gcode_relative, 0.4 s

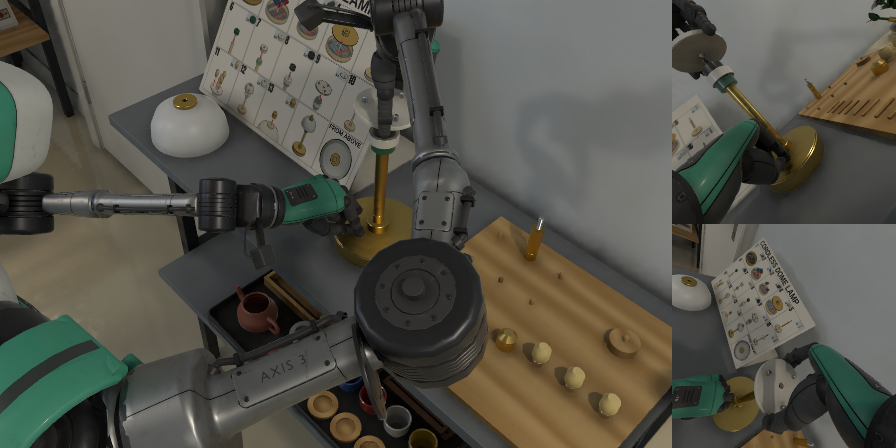R 608 -114 239, 0 -1 -100, 85 53 0, 81, tips 16 0 125, 22 97 127, 6 94 126, -10 43 56, -22 42 51. L 565 -94 21, 46 -24 -86, -76 40 -51, 0, tips 9 -54 119, 16 -58 127, 6 -44 70, -10 -42 61, -21 -40 56. Base. Camera -13 -540 770, 55 45 -71, 64 -77 1

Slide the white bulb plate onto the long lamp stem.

T1 G91 G1 X0.7 Y0.2 Z-9.6 A0.0 B0.0 C0.0 S65.9
T1 M100 (thumb) -1.0 1.0 0.1
T2 G91 G1 X0.0 Y0.0 Z0.0 A0.0 B0.0 C0.0 S0.4
